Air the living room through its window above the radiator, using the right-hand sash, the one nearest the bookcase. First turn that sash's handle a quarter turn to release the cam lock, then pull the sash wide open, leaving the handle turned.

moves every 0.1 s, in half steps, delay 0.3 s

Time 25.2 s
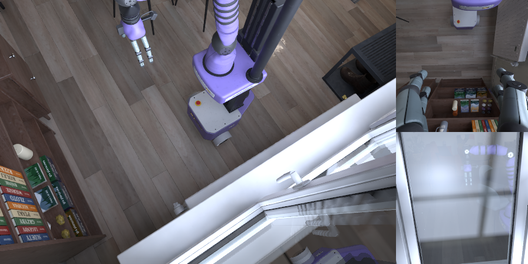C570 R461719405500600500553500415126t518426647i518574647m482574647r482426647e535665441

hold
R502500496500498500500
R502500483502494501500
R503500457504486502500
R510500427503474504500
R519500402504464506500
R532500377505456507500
R549498355503448508500e463512466
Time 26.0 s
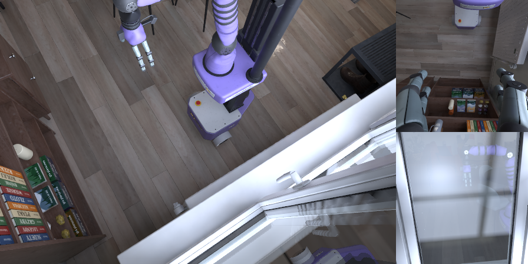C570 R461719398499600502560502420126t518426647i518574647m482574647r482426647e533665440

R572494337497442510500e464516460
R596488329493438510500e468518451
R621482328488436510500e473520442
R644476335483436507500e479522438
R666468350479438503500e487524436
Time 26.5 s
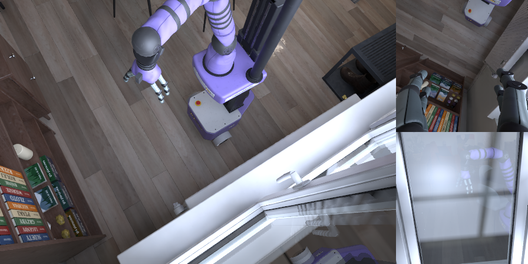C570 R475718359490599501590510457126t518426647i518574647m482574647r482426647e525669431

R677460369474440498500e494526435
R678454392474444494500e499528435
R675452417474450489500e504528437
R665452437474456485500e510526443
R646452456477464484500e512524448
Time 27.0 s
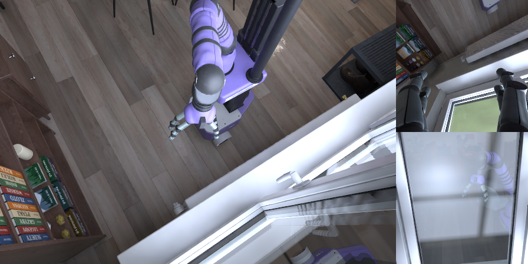C570 R519710318493597477599511513126t518426647i518574647m482574647r482426647e520675412

R624456470481470484500e513522455
R599464480486474484500e512520461
R576472486489480486500e510516471
R553480493492488489500e507512481
R530488497496494494500e504510491
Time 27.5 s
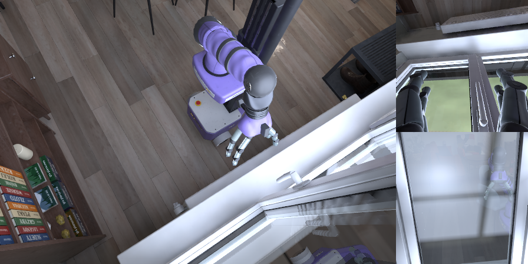C570 R560697304517590460588504546126t518426647i518574647m482574647r482426647e523683396

R512494499
hold
R500500500498500499500
hold
Rt500502500i500498500m500498500r500502500
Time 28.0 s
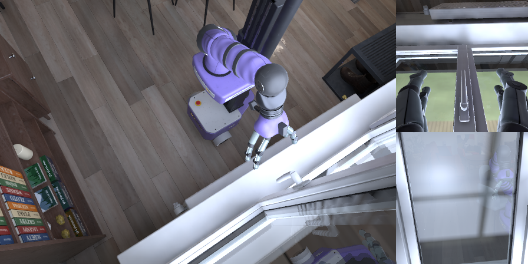C570 R571693302526587458585500553126t518426647i518574647m482574647r482426647e526686391

R504504496495500497500t500508500i500492500m500492500r500508500
R508508488490500493500t500512500i500488500m500488500r500512500
R513514478481500488500t500511500i500489500m500489500r500511500
R522522469475500483500t500508500i500489500m500489500r500511500
R525526463471500481500t500506500i500489500m500489500r500511500
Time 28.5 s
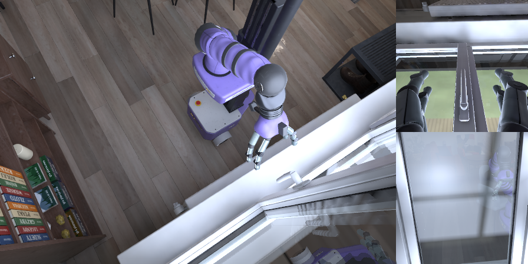C570 R572694301528585455585501553121t518431647i518569647m482569647r482431647e524686392

R526526461470500480500t500505500i500489500m500489500r500511500
R525526463470500480500t500505500i500489500m500489500r500511500
R523524467470500480500t500507500i500489500m500489500r500511500e459520506
R520520472473500482500t500508500i500489500m500489500r500511500
R517516475478500487500t500509500i500489500m500489500r500511500
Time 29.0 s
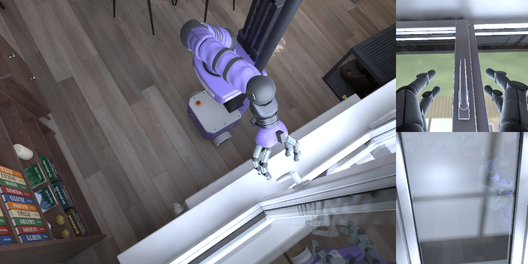C570 R578700291539566436585500553091t518444647i518551647m482551647r482449647e512688396

R514512480484500492500t500509500i500488500m500488500r500512500
R512510486492498494500t500509500i500488500m500488500r500512500
R507506490t500508500i500488500m500488500r500512500
R504504493498500499500t500510500i500487500m500487500r500513500
R502500496t500512500i500487500m500487500r500513500
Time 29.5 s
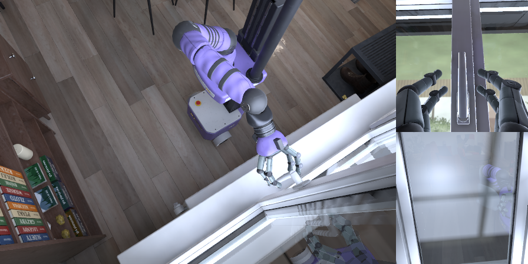C570 R583704284547547425585501553063t518456647i518535647m482535647r482465647e506691397

Rt500512500i500487500m500487500r500513500
Rt500513499i500488499m500488499r500512499
Rt500513499i500493499m500493499r500507499
Rt500513499i500499499m500496499r500504499
Rt500504500i500496499m500498499r500502499
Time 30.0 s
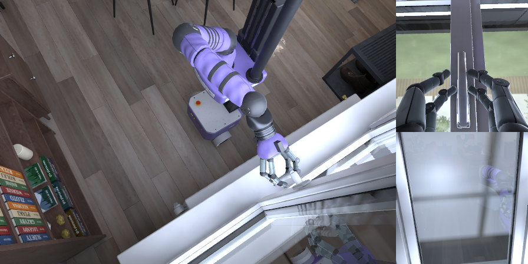C570 R584705282547546425585500553029t518472647i518517647m482517647r482483647e506692396

R498500499498500504500t500505497i500484493m500486494r500514494
R496500498496500507500t500513492i500469484m500473485r500527485
R493500496493500510500t500523487i500459473m500464476r500536476
R487498494491502513500t500521489i500461475m500470479r500531479
R484498492488502519500t500519490
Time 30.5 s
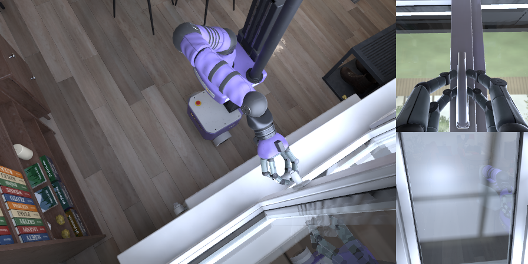C570 R584705283547546424584502553013t518485645i518514647m482507644r482493644e506692396

R478498489484502523500m500471480
R472496484481502529500i500460475
R472492484480502532500
R471490486476500535500
R471488486475500537500
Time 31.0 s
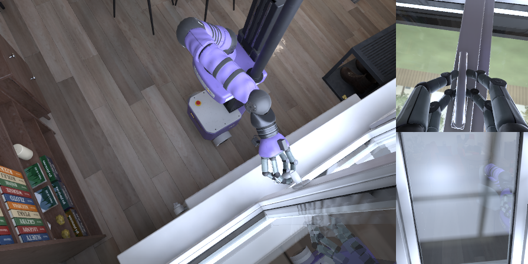C570 R583705282540545420583520552010t519488644i518514646m482504643r482494644e509688398

R471486486475502537500e524476519
R473484487476502535500
R475482488476502535500
R477480488475502537500
R478478489475500537500
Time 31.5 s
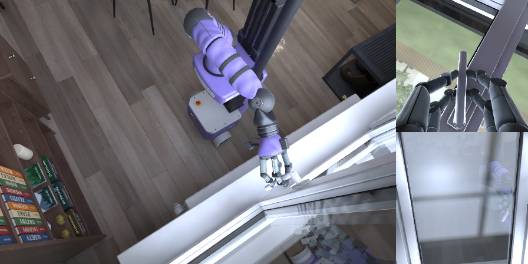C570 R578703279527538412571555545010t519488644i518514646m482504643r482494644e515682403

R478476489476500535500e521486512
R480474490476502535500e513492506
R484474492475502537500e507496504
R484472492475500537500t499517491i501460474
R486472493476500535500
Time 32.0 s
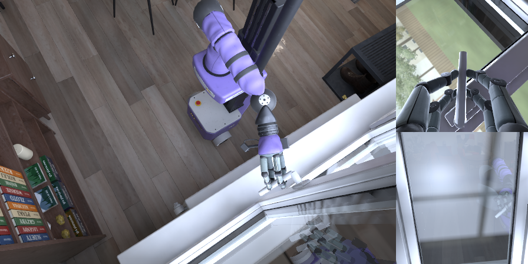C570 R574699276516527405548582531010t519488643i518514646m482504643r482494644e522677408

R487472494475502537500
R491470496475500537500
R492468498476500535500
R494470499477500533500
R496472500479500530500
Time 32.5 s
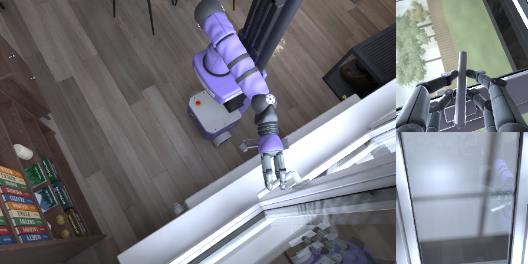C570 R572694275510511401518597513010t518488644i518514646m482504643r482494644e523676408

R496474500482500522500
R497478501488500516500
R497478501491500509500
hold
R497482501496500504500t500518490i500460475
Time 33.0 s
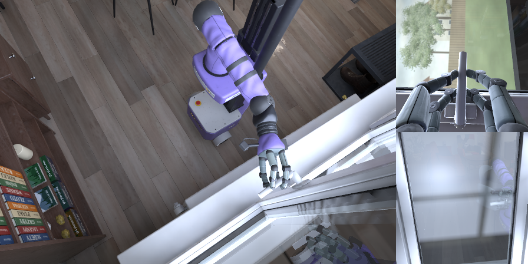C570 R571690274509498400494600497010t518488644i518514646m482504643r482494644e522677406

hold
hold
R493484505498498499500
R488486512500496496500
R479488525500494496500e469500522
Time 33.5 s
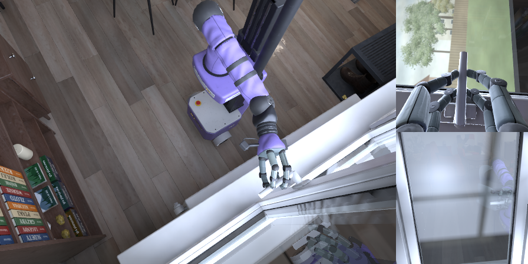C570 R571690274509497400492600496010t519488643i518515646m482504643r482494643e522677406

R469490536500490496500e455502536
R455492545500486496500e438510545
R447492554500482500500e408530546
R434492561499478502500e379554550
R422492568498476499500e373570558
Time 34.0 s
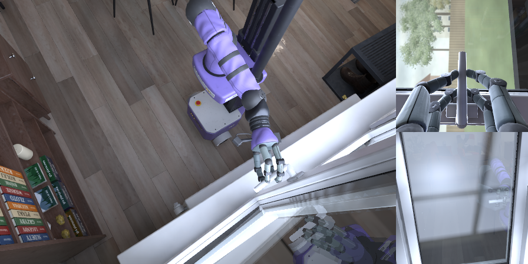C570 R567690280515499401497600498010t518488643i518514646m482504643r482495643e516677411

R413490568498476499500e387574567
R409490567497476501500e411566572
R408490559496480500500
R408492555496484500500
R406490550497486501500
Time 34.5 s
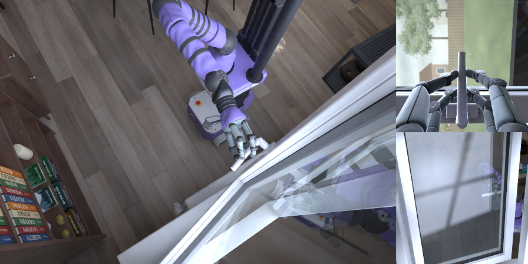C570 R548690297535500406497600499010t518488643i518513646m482504643r482495643e488691426

R404490546497486501500e498502564
R399490542498486499500
R396490538498486499500
R395490531497486501500e504496520
R395490526497486501500e501500503
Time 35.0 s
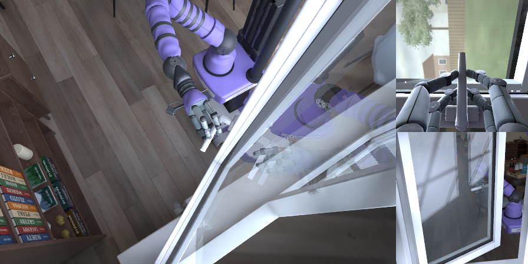C570 R524690312549499413498600497010t518488643i518514646m482504643r482495643e479697447

R396490520497488501500e497502487
R395490515497488501500e492506471
R395490510497488501500e490510457
R399490506497488501500e485518444
R411490500497488501500e484524438
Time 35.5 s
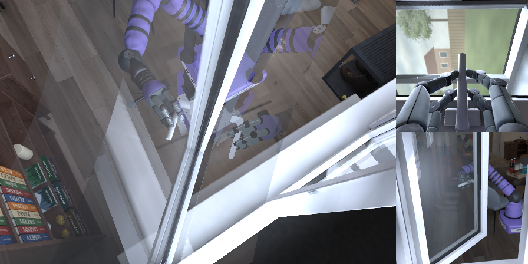C570 R496690320560499420499600498010t518488643i518514646m482504643r482495643e479698451

R425490499497490501500e485524435
R444490497497492501500e490524439
R458490495496494500500e495522446
R474490494496496500500e498514459
R487490496497498501500e502506474
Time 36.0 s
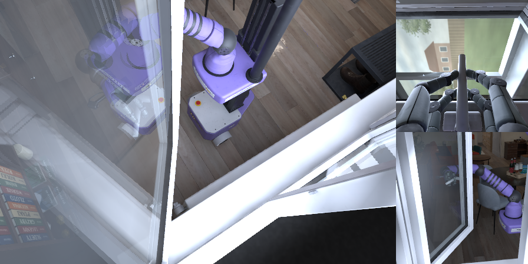C570 R471690322569499427499600498010t518488643i518514646m482504643r482495643e475703437

R497490496e503502486
Re503500495
hold
hold
R503494499t500509496i500478490m500484491r500517491
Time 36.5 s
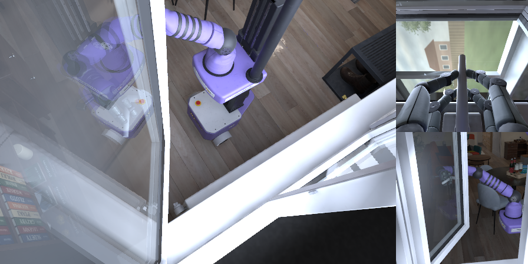C570 R465690322571499430499600498010t518488643i518514646m482504643r482495643e474706427

R502494501t500499500i500499500m500499500r500501500
R496496507i500501500m500501500r500499500
R491498518t500499500i500501500m500501500r500499500
R481500538t500498500i500500499m500501499r500499499
R474500556500502500500t500497500i500501499m500502499r500498499
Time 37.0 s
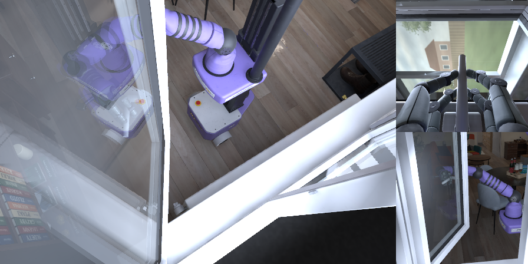C570 R465690322571499430499600497013t518487643i518516647m482505644r482493644e474706427

R479500579500508500500t500489502i500510500m500514501r500486501
R491500596500514500500t500482502i500515500m500524501r500476501
R517498605500514500500t500483502i500515500m500526500r500476500
R546498592500514500500t500490502i500510500m500517501r500484501e560446623
R573500565500514500500t500497501m500505501r500495501e576444607
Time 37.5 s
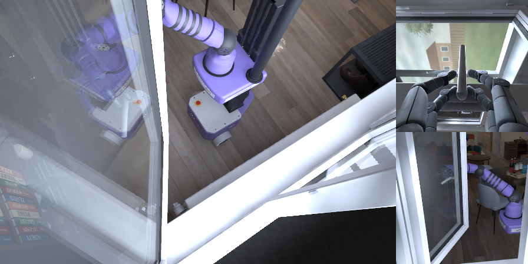C570 R460690336568498426499600496024t518480644i518520646m482517645r482482646e474704438

R586500547502514501500e590440585
R598498524503514499500r500503500e594442562
R602498506503514499500e597448543
R604500493503514499500m500499500e594454531
R603500482503514499500e585464522
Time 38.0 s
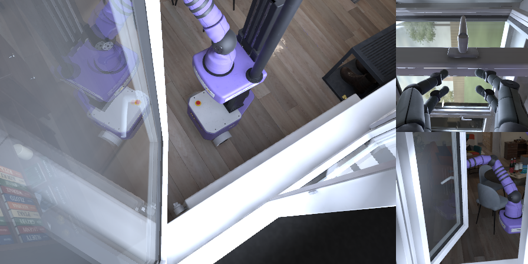C570 R477689356555498417499600497050t518467646i518533646m482534646r482466647e493688469

R592500463503514499500e565472508
R574500445501514498500e539480493
R540500433501514498500e514484471
R504500433500512500500e498486454
R475500452500510500500
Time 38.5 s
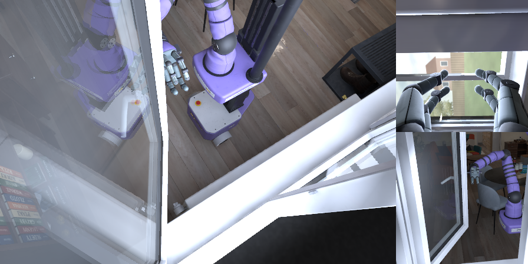C570 R503689349543500410499600499050t518467646i518533646m482533647r482467646e517676477

R454500475500512500500
R435498492500520500500
R421498497500526500500
R410500498500528500500
R412500497500526500500
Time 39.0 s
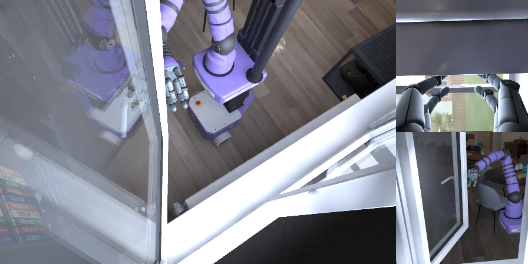C570 R499690336531500405500600500050t518467646i518533646m482533647r482467646e517673468

R429500499500524500500
R438498503500522500500
R441498502500522500500
R449500499500520500500
R456500498500516500500
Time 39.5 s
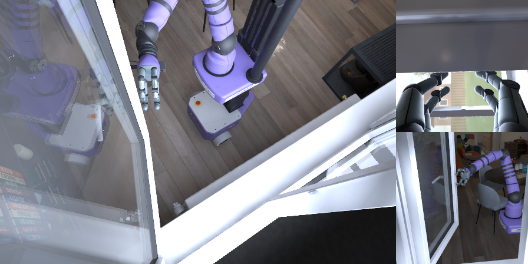C570 R477690336508500400500600500050t518467646i518533646m482533647r482467646e516673467

R458500499500516500500
R465498498500514500500
R470498497500512500500
R474500498500510500500
R479500498500508500500
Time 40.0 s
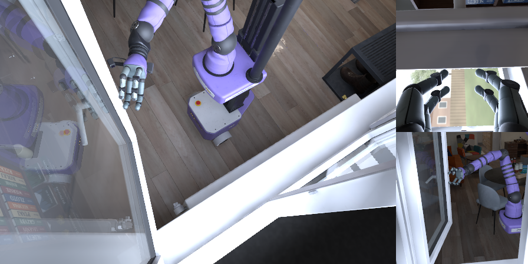C570 R463690336491500400500600500050t518467646i518533646m482533647r482467646e515673465

R487498498
R492498498500502500500
R496500500500502500500
hold
hold
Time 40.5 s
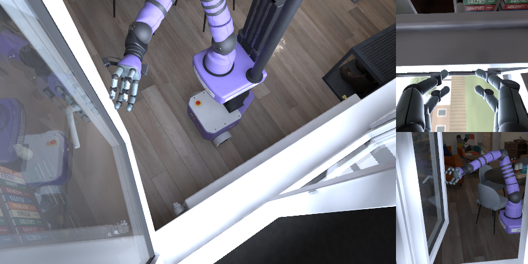C570 R458690335484500401500600500050t518467646i518533646m482533647r482467646e514673464

hold
R506498505t500496500i500503500m500503500r500497500
R517498511t500491500i500508500m500509500r500491500
R532498520t500486500i500514500m500514500r500486500
R546500529t500483500i500517500m500517500r500483500
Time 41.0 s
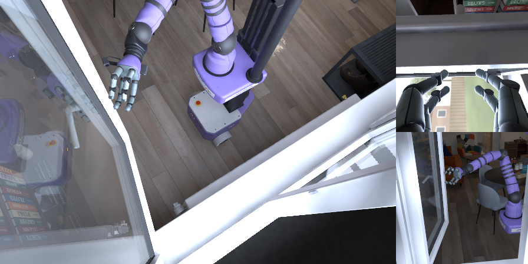C570 R457690335484500401500600500050t518467646i518533646m482533647r482467646e514673463

R556500536t500482500i500519500m500518500r500481500
R559502538t500483500i500519500m500519500r500481500
R552500535t500481500i500519500m500519500r500481500
R546500529t500485501i500517500m500518500r500483500
R535500520t500492501
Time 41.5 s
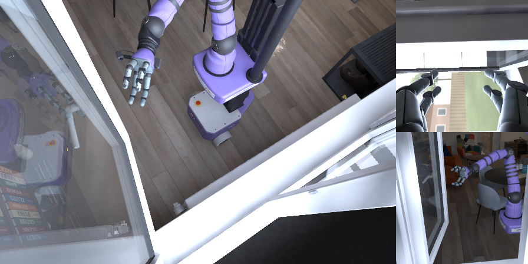C570 R469690342483500401500600500092t518445647i518554647m482553647r482446647e525670469

R521498512t500494500
Ri500501500r500499500
R502500501t500498499
hold
hold
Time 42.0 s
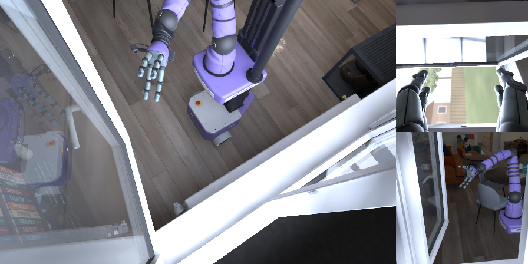C570 R478690349483500401500600500126t518427647i518574647m482575647r482426647e530673480

hold
hold
hold
hold
hold
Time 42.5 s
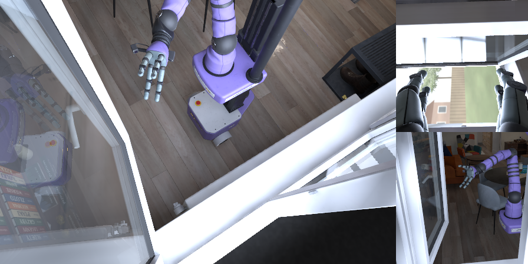C570 R478690349484500401500600500126t518426646i518574647m482575647r482426647e530673481

hold
hold
hold
hold
hold
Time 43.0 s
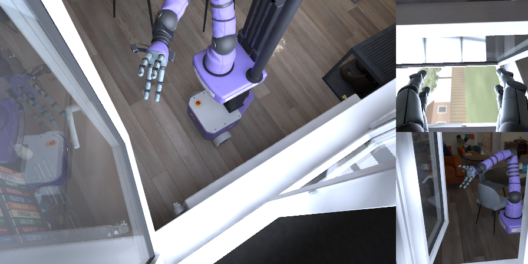C570 R478690349484500401500600500126t518426646i518574647m482575647r482426647e530673481

hold
hold
hold
hold
hold
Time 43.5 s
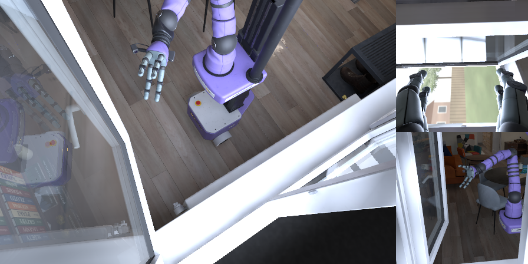C570 R478690349484500401500600500126t518426646i518574647m482575647r482426647e530673481

done
